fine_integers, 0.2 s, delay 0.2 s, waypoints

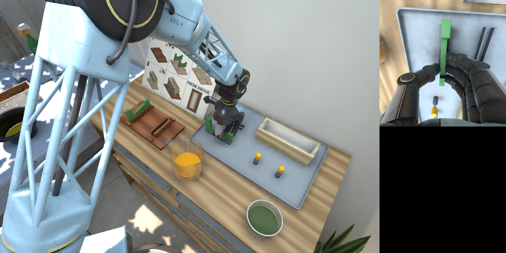R 477 -510 56, 0 0 -100, 60 -80 0, 7, tips 0 -16 175, 30 14 178, 0 14 178, -30 14 178. Base. Camera -10 -265 756, 62 -13 -78, -25 -97 -4
47699,-50997,5556,29819,9845,-45,676,0,-1583,17531,3035,1402,17819,0,1422,17774,-3034,1393,17797,0,0,0

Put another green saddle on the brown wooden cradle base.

47827,-50866,9554,29770,9869,-27,0,0,154,16717,3034,208,17422,0,508,17404,-3034,369,17387,34,0,-8
